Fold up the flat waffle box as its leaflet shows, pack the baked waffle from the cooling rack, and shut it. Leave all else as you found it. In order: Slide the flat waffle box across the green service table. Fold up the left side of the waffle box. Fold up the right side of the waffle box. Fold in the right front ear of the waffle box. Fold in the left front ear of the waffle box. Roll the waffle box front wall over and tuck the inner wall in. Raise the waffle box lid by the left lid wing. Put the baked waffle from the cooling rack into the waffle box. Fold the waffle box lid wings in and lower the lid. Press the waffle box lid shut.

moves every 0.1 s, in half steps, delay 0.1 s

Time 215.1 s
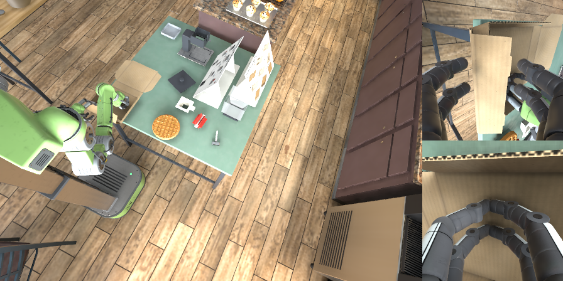C567 R394821434511595528459530414000t518493646i518502644m482500643r482492646e394767341 L355802410528574561530433568056t519535647i518463647m482464647r482536647e262768364

L498514496t500497500i500503500m500503500r500497500
L499514498t500494499i500508499m500509499r500492499
L500514500t500483496i500524494m500525494r500476494
L501512502t500498500i500503500m500502500r500498500
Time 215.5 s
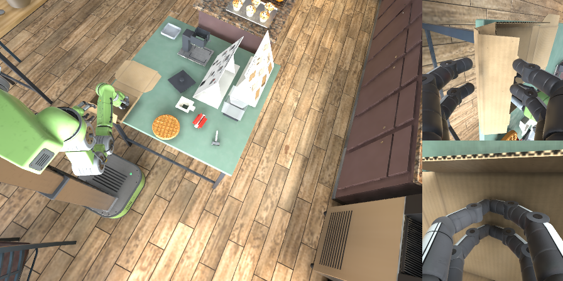C567 R394821434511595528459530414000t518493646i518502644m482500643r482492646e394767341 L354805408530571564529430565041t519528646i518472646m482472646r482528646e259767369

L502510504
L502508504m500489503r500510503
L503506505
L503506505
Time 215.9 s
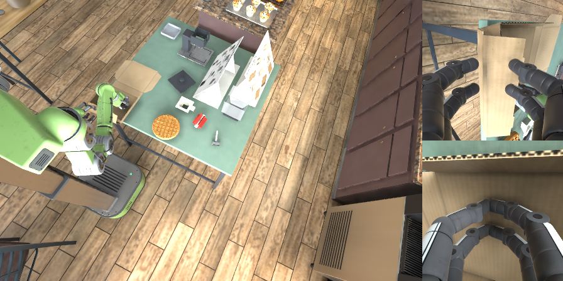C567 R394821434511595528459530414000t518493646i518502644m482500643r482492646e394767341 L354806408530571563529430565037t519527646i518474646m482474646r482527646e259767369

L503506507
L504504509
L505504511
L507504514500502500500
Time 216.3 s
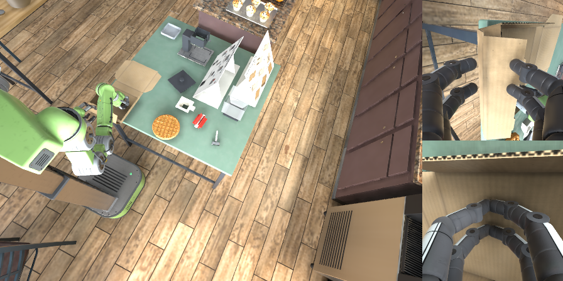C567 R394821434511595528459530414000t518493646i518502644m482500643r482492646e394767341 L354807409529571563529430565039t519528646i518473646m482472647r482527646e260767367

L509504518
L509504520
L508504521
L509506520r500501500
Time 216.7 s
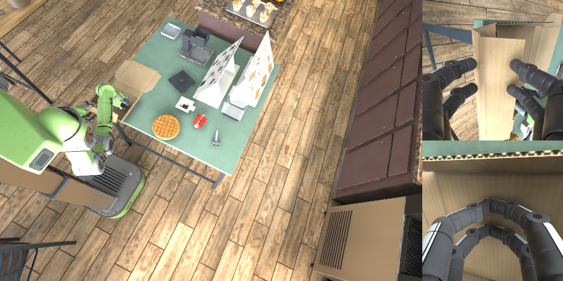C567 R394821434511595528459530414000t518493646i518502644m482500643r482492646e394767341 L356808412530571563530430565039t519528646i518473646m482472647r482527646e261768363

L511506519
L511506519
L509506518
L508506516
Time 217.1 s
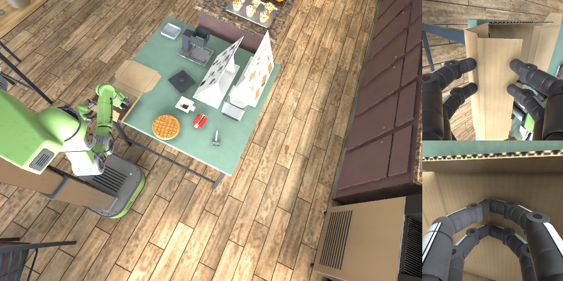C567 R394821434511595528459530414000t518493646i518502644m482500643r482492646e394767341 L358809415530571563530430565040t519528646i518472646m482472647r482528646e264770359

L507506514
L506506513
L505504511
Li500500501
